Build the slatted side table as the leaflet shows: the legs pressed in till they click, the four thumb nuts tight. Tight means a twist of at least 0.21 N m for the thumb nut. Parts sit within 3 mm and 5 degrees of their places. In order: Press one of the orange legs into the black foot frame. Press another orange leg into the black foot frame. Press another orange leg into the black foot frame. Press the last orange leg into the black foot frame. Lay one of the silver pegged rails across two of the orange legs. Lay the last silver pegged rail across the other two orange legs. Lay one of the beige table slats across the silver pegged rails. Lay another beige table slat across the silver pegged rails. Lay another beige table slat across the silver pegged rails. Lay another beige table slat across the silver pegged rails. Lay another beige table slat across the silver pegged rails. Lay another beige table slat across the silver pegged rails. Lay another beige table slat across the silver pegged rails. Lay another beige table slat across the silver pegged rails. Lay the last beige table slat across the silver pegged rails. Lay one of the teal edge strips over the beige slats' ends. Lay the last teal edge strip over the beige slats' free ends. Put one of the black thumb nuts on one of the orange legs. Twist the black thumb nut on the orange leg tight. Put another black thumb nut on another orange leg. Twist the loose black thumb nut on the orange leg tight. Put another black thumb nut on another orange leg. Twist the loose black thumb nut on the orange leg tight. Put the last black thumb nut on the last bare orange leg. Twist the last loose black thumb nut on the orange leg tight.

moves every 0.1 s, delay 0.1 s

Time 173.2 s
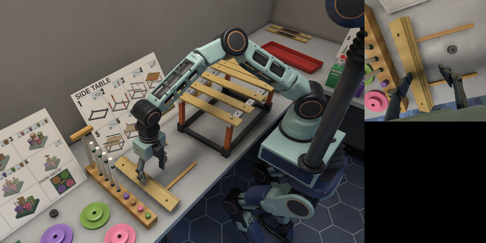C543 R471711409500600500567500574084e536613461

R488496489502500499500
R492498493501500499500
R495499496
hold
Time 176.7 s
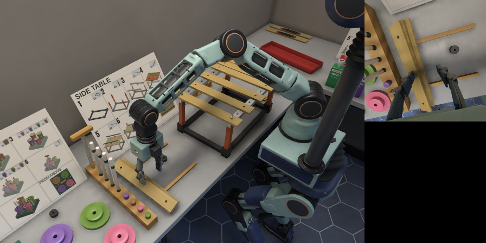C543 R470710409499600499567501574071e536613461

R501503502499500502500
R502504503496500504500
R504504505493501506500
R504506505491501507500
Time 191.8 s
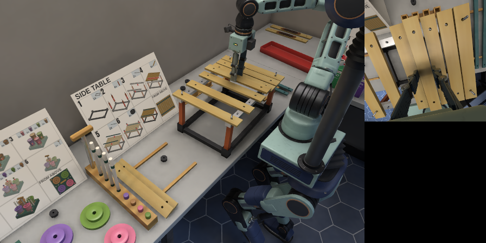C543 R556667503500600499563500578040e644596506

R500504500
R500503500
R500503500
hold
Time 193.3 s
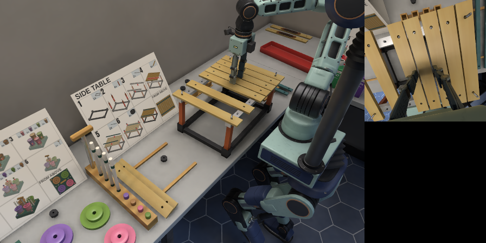C543 R556668503500600499563500578049e644597507

R490486489
R481490480500501500503
R473494471
R468498464
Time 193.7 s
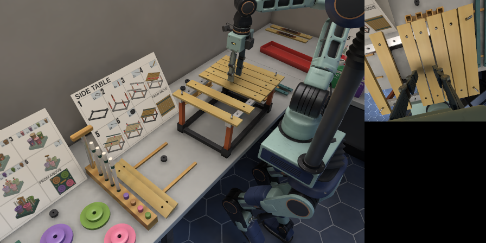C543 R551663499500600499563500577050e640593505

R466500461e461482490
R465500461500501500500e460483487
R464501462
R464501461
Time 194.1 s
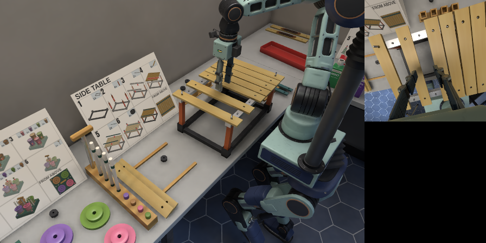C543 R535663480501600500564499577052e618583497

R464502461
R465503461e462491478
R465505461499501501500e461495481
R464506461e459500486
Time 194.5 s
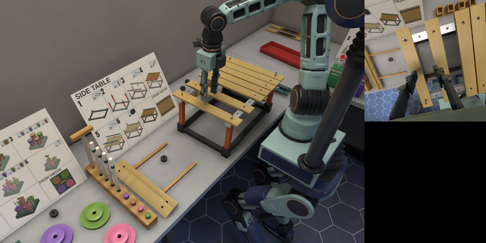C543 R520664463501600500564499577052e600579486

R464507462e456506492
R463508462e454511495
R463509462500501501500e453515495
R464511461e453518493
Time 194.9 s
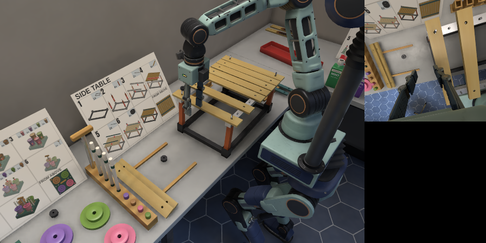C543 R507666448501600500565499576052e585581484

R465512463e455519490
R464514463e456521487
R464516463499501502500e457523483
R465518463e460524480
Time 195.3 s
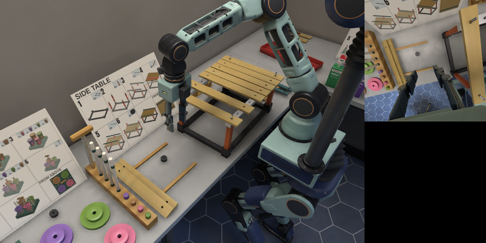C543 R491671431501600501566499575052e564590479

R466520465e462526477
R467524467e464528476
R470530469500501501500e467529476
R473536472
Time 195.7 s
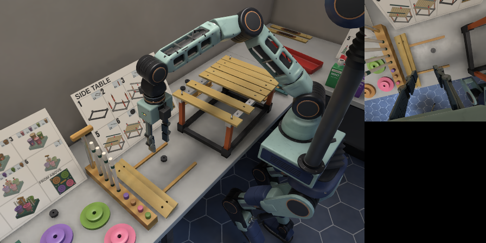C543 R477679415501600500566499575052e547602468

R477542476
R482544483
R488541489
R493534495
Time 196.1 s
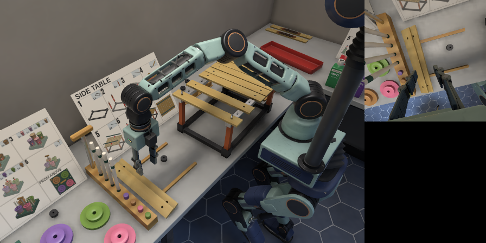C543 R467698404501600501567499574052e534616457

R497525498e493513502
R499516499
R500510500
R499506501
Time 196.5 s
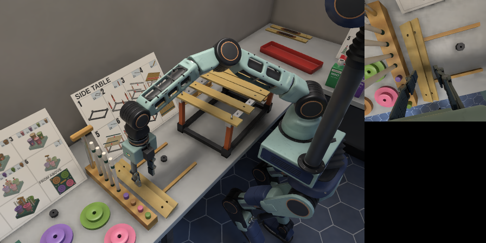C543 R465707403500600501567500574052e532620457

hold
hold
hold
hold
hold
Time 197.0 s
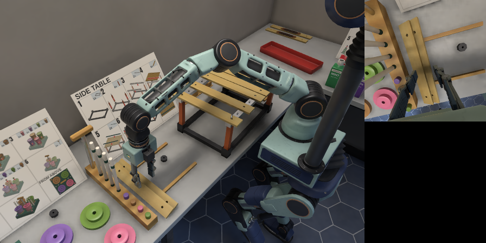C543 R465709403500600500567500574052e532620458

R500506500
R500512500499500500500
R501514500
R501511501
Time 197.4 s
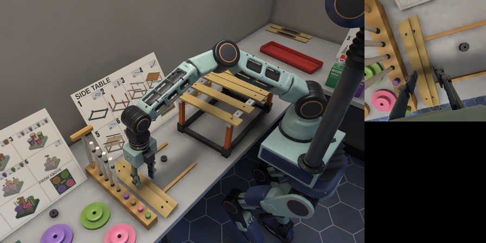C543 R465712403500600500567500574052e532621458

R501507501500501500500
R501504502
R503501504
R505500506
